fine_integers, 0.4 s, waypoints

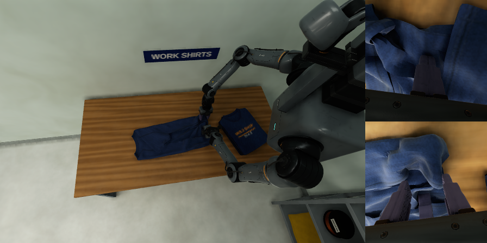R 373 -181 78, -10 14 -99, -81 -58 0, 50. L 335 -100 17, 25 -35 -90, -53 73 -43, 0. Base. Camera 391 502 1271, 9 -44 -89, -93 -36 8
37271,-18127,7849,-27195,13926,2359,5007,33535,-9997,1738,-9088,27976,-6267,0,0,0,0

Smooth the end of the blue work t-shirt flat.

37688,-18349,9445,-27194,13924,2362,5007,33397,-9864,1556,-9093,28007,-6198,471,-15,-3,1
